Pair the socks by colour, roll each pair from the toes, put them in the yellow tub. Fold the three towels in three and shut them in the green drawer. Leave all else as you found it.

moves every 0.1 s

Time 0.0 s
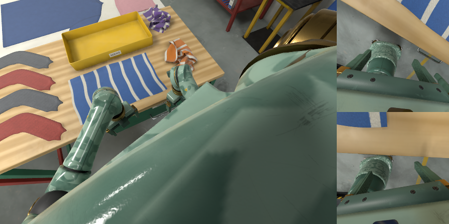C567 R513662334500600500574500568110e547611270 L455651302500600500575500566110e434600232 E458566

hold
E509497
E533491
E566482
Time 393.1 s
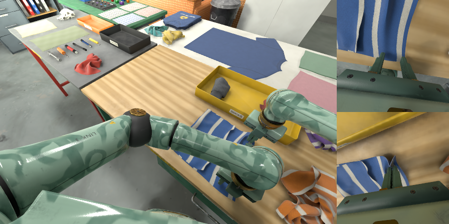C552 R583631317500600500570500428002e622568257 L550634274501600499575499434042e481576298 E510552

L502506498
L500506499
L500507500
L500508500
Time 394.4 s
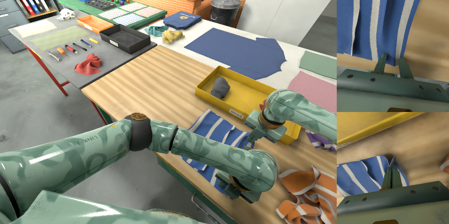C552 R583631317500600500570500428002e622568257 L550638275501600500575499433032e481578297 E510552

L498504501499500500496
hold
hold
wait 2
L497504501500500499490
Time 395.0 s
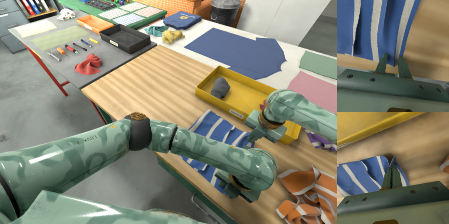C552 R583631317500600500570500428002e622568257 L550638275501600499574498433028e480578297 E510552

L496504502500500499490
L497504502500500500496
hold
hold
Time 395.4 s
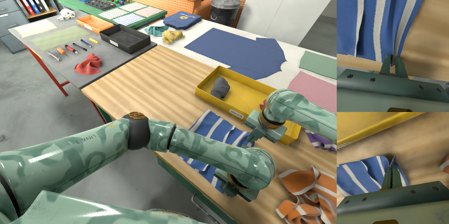C552 R583631317500600500570500428002e622568257 L549638275502600499574498433013e479578297 E510552

hold
hold
L497504502500500500493
L496504503500500500493
hold
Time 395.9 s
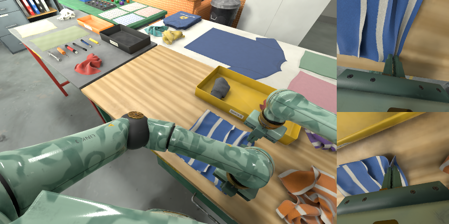C552 R583631317500600500570500428002e622568257 L549638276502600499574498433005e479578298 E510552

hold
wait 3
R498496502 L497498503
R496492503 L495491504
R494488505499499499500 L494485505500500499495
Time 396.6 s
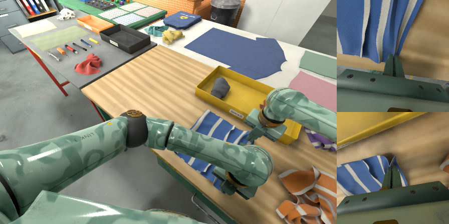C552 R582630317500600500570500428002e622567258 L548637277501600499575498433003e478577299 E510552

R493486507499499498500 L493482505
R492487508499499498500 L492483506499500500500
R491488509499499498500 L491484508499500500500
R489488510498499497500 L489485509498500498500
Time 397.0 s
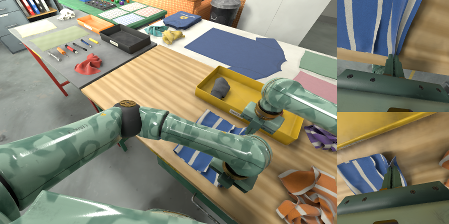C552 R579625320502600498571497429002e619565264 L545630279503600498574497433002e474573304 E510552

R487488511497500496500 L487486511497500496500
R485488514496500495500 L485488513495500494500e471504510
R484489516496500495500 L484489514494500493500e467508508
R483493516495500494500 L484493514494500493500
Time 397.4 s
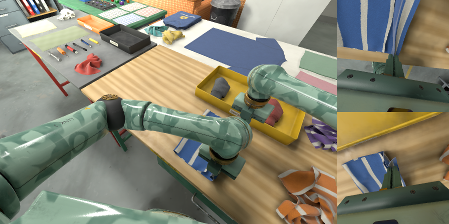C552 R572619327509599492570488430002e612561275 L538623285511599491574486434002e462574309 E510552

R484497514495500494500 L485497513494500493500
R484501514495500493500 L486500512494500492500
R484505515495500493500 L486504511493500492500
R484509515495500493500 L487506511494500492500
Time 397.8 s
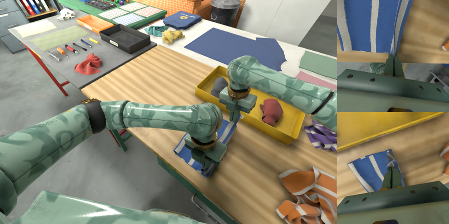C552 R565620334519597484568475432002e598559286 L532623291522596482571471436002e448579309 E510552

R485510514496500493500 L488507511494500492500
R487510512497500494500 L489507509494500492500
R488511511497500495500 L490508508494500493500
R488513510497500496500 L491509508495500494500
